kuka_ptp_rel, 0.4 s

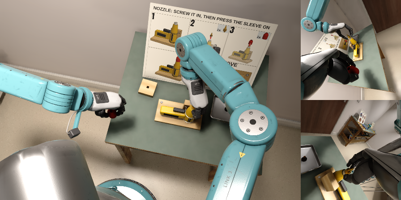R joints 101 14 -110 64 114 -110 -161, 483 -173 159, 0 0 -100, -87 -49 0, 24, tips 15 27 124, 24 66 125, 7 66 125. L joints 90 46 -91 137 56 -63 48, 371 69 179, 0 0 -100, -64 77 0, 19, tips 16 -28 124, 24 -62 125, 5 -61 125. Torso joints 310. Base. Camera 157 -124 975, 34 11 -93, 31 -95 0

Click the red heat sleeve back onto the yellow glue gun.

R: PTP_REL {A1 -0.04, A2 -0.09, A3 -0.03, A4 -0.32, A5 -0.07, A6 -0.05, A7 -0.23}
R: GRIP(18.0)
R: SET_thumb({thumb_x 0.4, thumb_y 6.5, thumb_z 0.0})
R: SET_index({index_x 0.0, index_y -3.9, index_z 0.0})
R: SET_middle({middle_x 0.5, middle_y -4.8, middle_z 0.0})
L: GRIP(4.4)
L: SET_thumb({thumb_x -1.3, thumb_y 0.0, thumb_z 0.0})
L: SET_middle({middle_x 1.0, middle_y -0.5, middle_z 0.4})
